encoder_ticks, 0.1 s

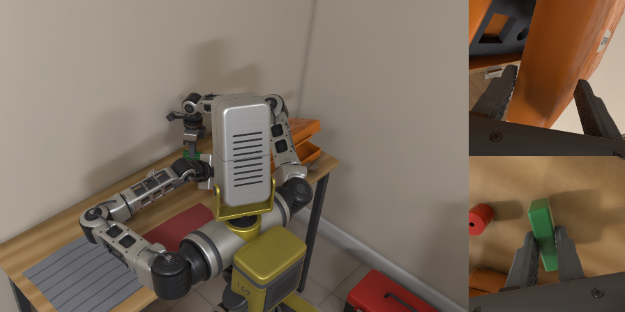R joints -61 147 49 72 121 -76 -12, 541 -261 46, 0 0 -100, 63 -78 0, 18. L joints 81 8 -79 108 -102 40 -55, 310 -223 120, -6 -88 -47, 44 -44 78, 61. Torso joints 229. Base. Camera -605 719 1208, 55 -57 -61, -69 -72 6
1350,3721,2602,2871,3426,1180,1910,18,2974,2136,1147,3272,892,2500,1423,61,229,0,0,2048

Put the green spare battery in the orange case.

1381,3720,2609,2864,3437,1144,1903,12,2974,2136,1147,3270,892,2500,1421,61,229,0,0,2048
